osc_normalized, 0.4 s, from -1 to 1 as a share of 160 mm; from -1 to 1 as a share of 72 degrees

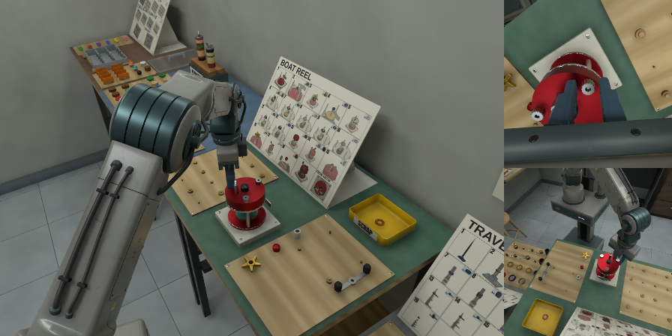R 430 479 124, -1 0 -100, 25 97 -1, 25. Camera 266 -257 731, 23 76 -61, 94 -33 -5

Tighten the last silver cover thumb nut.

[0.000, -0.003, 0.002, 0.002, 0.003, 0.541, 0.55]
